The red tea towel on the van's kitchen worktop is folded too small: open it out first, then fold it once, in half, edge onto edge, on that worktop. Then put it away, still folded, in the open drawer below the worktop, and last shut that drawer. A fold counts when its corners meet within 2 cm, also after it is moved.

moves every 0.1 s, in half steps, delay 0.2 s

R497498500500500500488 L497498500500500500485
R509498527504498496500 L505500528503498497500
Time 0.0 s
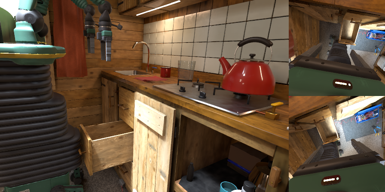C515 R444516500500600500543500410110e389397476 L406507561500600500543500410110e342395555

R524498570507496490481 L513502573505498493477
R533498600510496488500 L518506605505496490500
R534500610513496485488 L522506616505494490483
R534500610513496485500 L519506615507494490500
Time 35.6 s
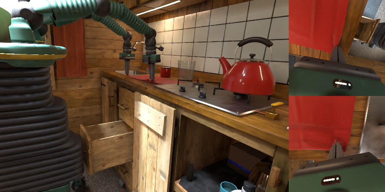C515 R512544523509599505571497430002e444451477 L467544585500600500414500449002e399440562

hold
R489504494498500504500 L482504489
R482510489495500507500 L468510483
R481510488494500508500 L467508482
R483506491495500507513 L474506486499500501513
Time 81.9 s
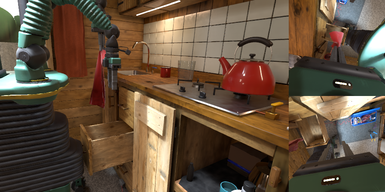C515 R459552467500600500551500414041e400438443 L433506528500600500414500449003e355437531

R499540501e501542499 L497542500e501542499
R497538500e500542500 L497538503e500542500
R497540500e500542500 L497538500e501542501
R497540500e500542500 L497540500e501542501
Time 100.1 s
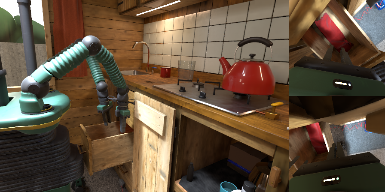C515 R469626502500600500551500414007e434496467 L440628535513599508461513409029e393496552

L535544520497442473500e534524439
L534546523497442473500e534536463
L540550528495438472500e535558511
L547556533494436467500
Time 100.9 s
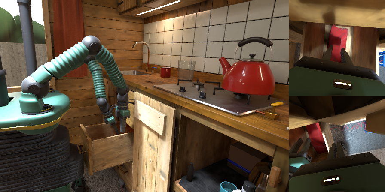C515 R469626502500600500551500414007e434496467 L458652547538589525547504412032e407520551

L548552534508492479500
L547550533509496481500
L545548532509498483500
L544546530509500483500
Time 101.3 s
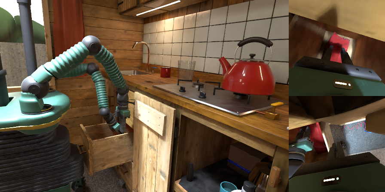C515 R469626502500600500551500414007e434496467 L469664554549581532556499417032e409538554

L541544530511500485500
L541544530511500485500
L541542530510500488500
L537536526509500489500
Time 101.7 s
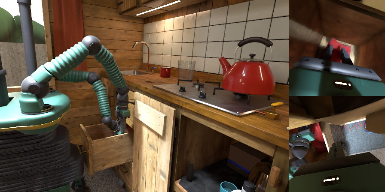C515 R469626502500600500551500414007e434496467 L479675561557572538556499417032e410554552

L523522517506500492500
hold
hold
hold
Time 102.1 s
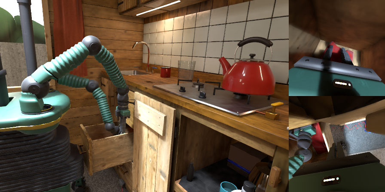C515 R469626502500600500551500414007e434496467 L483680564560568541556500417032e409563550

L510514507
L518532513
L519536512
L514530509
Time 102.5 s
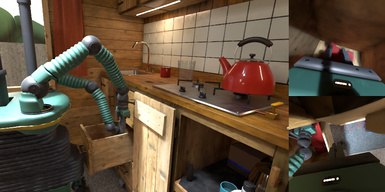C515 R469626502500600500551500414007e434496467 L485683565560568541557500418032e407568548

L508522506
L504516504
L501508501
hold
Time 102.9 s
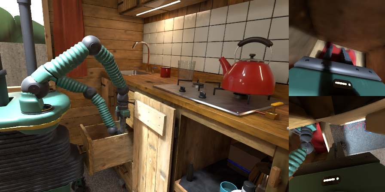C515 R469625502500600500551500414007e434496467 L488688567561568541556500417032e405576546

L497508500499500501492
L496508498
hold
hold
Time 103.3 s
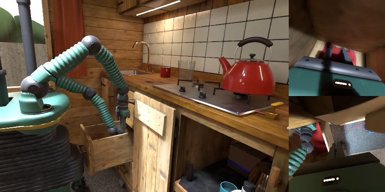C515 R469625502500600500551500414007e434496467 L488688567561568542557500418025e405576546

L494508497499500501490
hold
L493508495499500501494
L492508494
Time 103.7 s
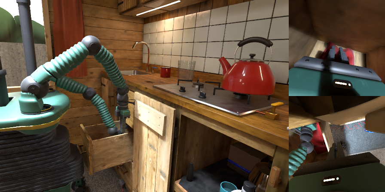C515 R469625502500600500551500414007e434497467 L488688567561567542557500418015e405576546

L492508494497500503495
L490508495498500504495
L492508497
L490508495
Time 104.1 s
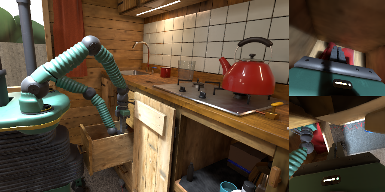C515 R469625502500600500551500414007e434497467 L488688567561567542557500418004e405576545

L490506495
L490504495499500501490
L492494494499502501500
L493480493500506500500
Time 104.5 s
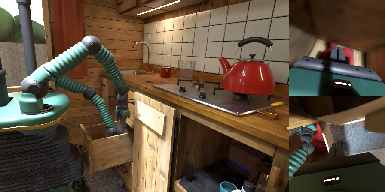C515 R469625502500600500551500414007e434496467 L487688566561567542557500418003e405575546

L496460490502508496500
L501442486505512493500
L505438482506516492500
L508446479505516490500
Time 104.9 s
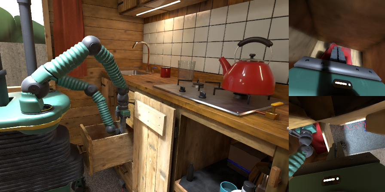C515 R469625502500600500551500414007e434496467 L487679563566565538550500414003e408567549

L512456475503518492500
L517460468503520492500e507474496
L519468458503524492500e517474454
L525470453503524492500e524472405
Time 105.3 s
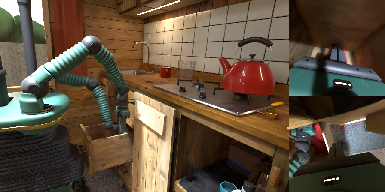C515 R469626502500600500551500414007e434496467 L489671559573560532540500408003e409559550

L524472461505516493500e516480411
L514482479e506494454
L502496496503502500500e501500486
hold
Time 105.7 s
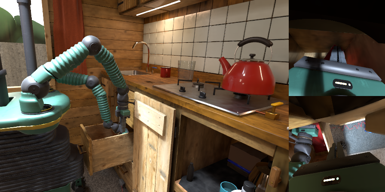C515 R469625502500600500551500414007e434496467 L494666551579556524528501404003e413554536

hold
L499498499
hold
hold
hold
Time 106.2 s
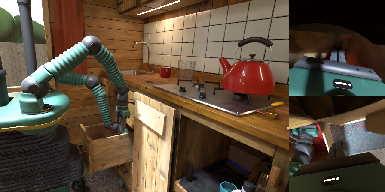C515 R469626502500600500551500414007e434496467 L494666551579556524528501404003e413554535

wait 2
L495512507499498501500
L492528512496496504500
L491534517496494504500e494532520
L491530519497490503500e491528525
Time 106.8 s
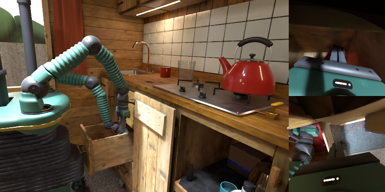C515 R469626502500600500551500414007e434496467 L493670552578558524529501404003e412557536

L489526524498484504500e491526522
L486524526498480504500e491526517
L483522529498478504500e493524507
L483522532498476504500
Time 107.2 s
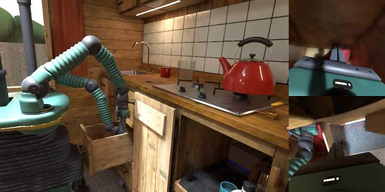C515 R469625502500600500551500414007e434496467 L491676557573561531540500408003e411563540

L483520532498476504500
L482518530497474506500
L480518532497474506500
L479518533496474504500
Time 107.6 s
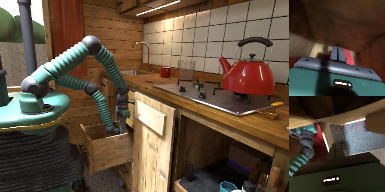C515 R469626502500600500551500414007e434496467 L487681564564564543555500417003e410567540

L479518536497472503500
L479516533497472503500
L485508519498484504500
L494500505499494501500
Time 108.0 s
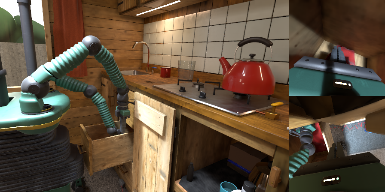C515 R469626502500600500551500414007e434496467 L483686572552567553572500430003e408572540

L499498501
hold
hold
hold
L497498500500500500511
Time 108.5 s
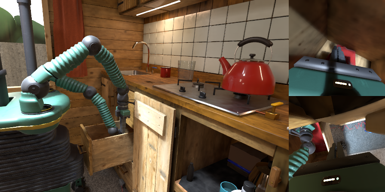C515 R469626502500600500551500414007e434496467 L483686572551567554573500431003e407573540

hold
L499496499
hold
L499496499500500500514
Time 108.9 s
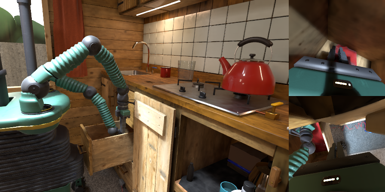C515 R469626502500600500551500414007e434496467 L483686572551567554573500431014e407573540

hold
L496492496
L491480490499504501500
L486466485499508501500
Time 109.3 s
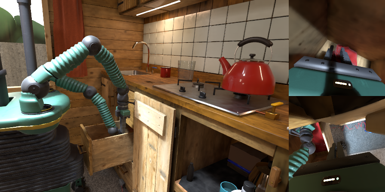C515 R469626502500600500551500414007e434496467 L482685571551567553572500431028e408572540

L481456479497510503500
L478450476496510504494
L477452475497508506500
L476456474495508507491
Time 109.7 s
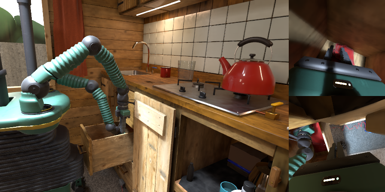C515 R469626502500600500551500414007e434496467 L479677567553569548568500426024e411558542

L474460472494510508500
L473462471494510508494
L470462468494508508500
L473466471493508507500
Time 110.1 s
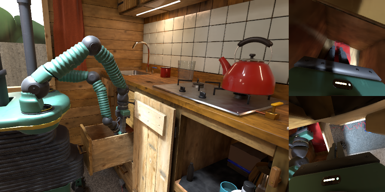C515 R469626502500600500551500414007e434496467 L473667560553574541562500421009e412545544

L484480482496504504500
hold
hold
hold
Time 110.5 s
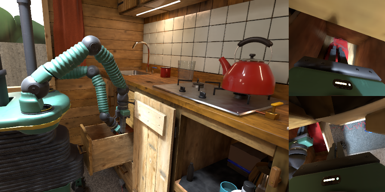C515 R469626502500600500551500414007e434496467 L470664557552577538559500420009e412538545

hold
L484472485494504508500
L464446470487508515500
L456436464485512519500
L457440466486514521500
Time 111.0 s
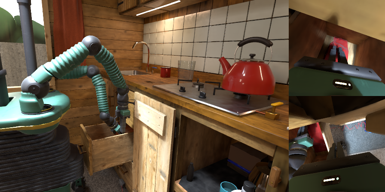C515 R469626502500600500551500414007e434496467 L468661555549580535558500419009e411530546

L459444467491514522500e478418476
L456446467493516522500e478424458
L453450470496522525500
L452454471498524527500
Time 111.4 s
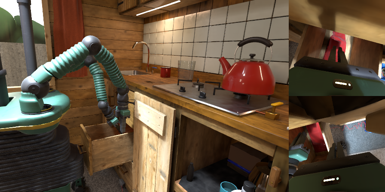C515 R469626502500600500551500414007e434496467 L458647547539590522548501412009e406513542

L463460474498524521500e479452421
L473466479498522515500e482466462
L472472482499520514500e483476523
L467474482499524517500e482480571
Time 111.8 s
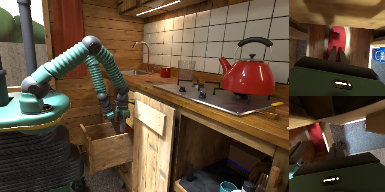C515 R469625502500600500551500414007e434496467 L451639542529595516533505406009e401501530

L464468482501532521500
L467466482499538520500
L471466483499542517500
L472468485499546517500
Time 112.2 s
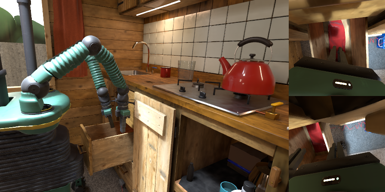C515 R469626502500600500551500414007e434496467 L445633538519598511513509401009e396497544

L474470486499550517500
L475474488499556514500
L478474488498560513503
L481476488498564513503
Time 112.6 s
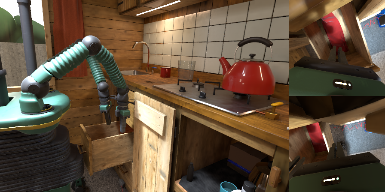C515 R469626502500600500551500414007e434496467 L439626535510599505472508404009e391495554

L483478491500568511503e488514543
L485480492498574510496
L489482494497576508500
L492488497498554507500
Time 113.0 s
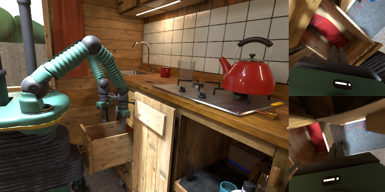C515 R469626502500600500551500414007e434496467 L436622533503600502434504425012e388497563

L497494500500524503500
hold
hold
hold
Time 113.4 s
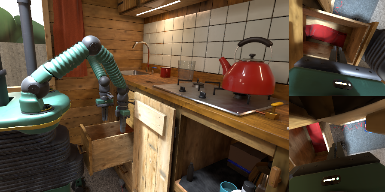C515 R469626502500600500551500414007e434496467 L435620532500600500414500450007e388499566

hold
R494474476501500499511 L445496494491500514503
R489450450501500499523 L396492487485500528493
R487440439 L380490482483500529500e469506543
R487444441499500501511 L389494477485500525500
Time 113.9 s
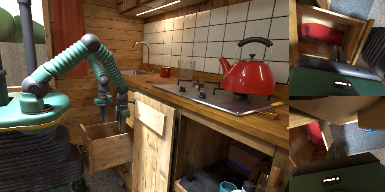C515 R468621497501600501551500414029e431491463 L424619531490599494414489450010e385498569

R489448444 L405498474489500518500
R491448446499500501509 L416502468
R488446443 L421510461498500504500
R488446443500500500509 L427520459
